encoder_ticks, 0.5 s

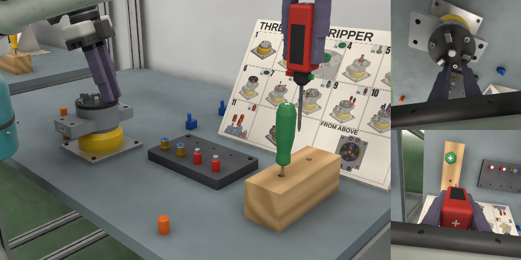R joints 104 37 -85 61 93 -108 10, 568 -314 257, 0 -1 -100, -25 97 -1, 42. L joints 86 35 -81 130 81 -87 47, 356 56 133, 17 -19 -97, 73 68 0, 24. Torso joints 383. Base. Camera 53 -853 414, 46 81 -37, 86 -50 -3
3234,2472,1086,2739,3105,820,2159,42,3032,2446,1126,3524,2973,1056,2583,24,383,0,0,2048

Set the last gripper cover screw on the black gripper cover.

3235,2472,1087,2738,3105,819,2160,32,3038,2447,1133,3526,2983,1052,2584,16,384,0,0,2048
